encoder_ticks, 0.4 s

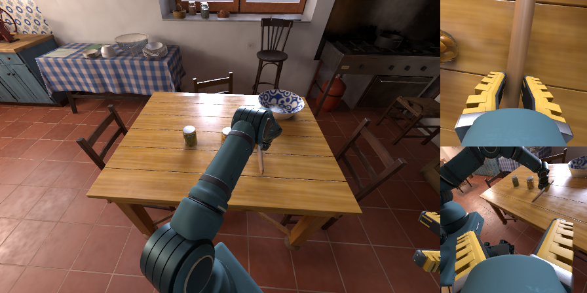R joints 17 24 6 112 47 70 56, 476 -118 350, -8 93 -36, 99 3 -14, 87. L joints 14 65 -14 63 141 -36 53, 685 444 53, 17 34 -92, 70 -70 -14, 26. Torso joints 155. Camera 62 61 759, 46 53 -71, 75 -66 0
2238,2321,2113,3326,2587,2850,2684,87,2207,2788,1887,2761,3655,1642,2648,26,155

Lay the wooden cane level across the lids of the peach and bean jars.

2238,2320,2113,3326,2587,2850,2684,87,2211,2774,1903,2769,3635,1632,2656,15,155
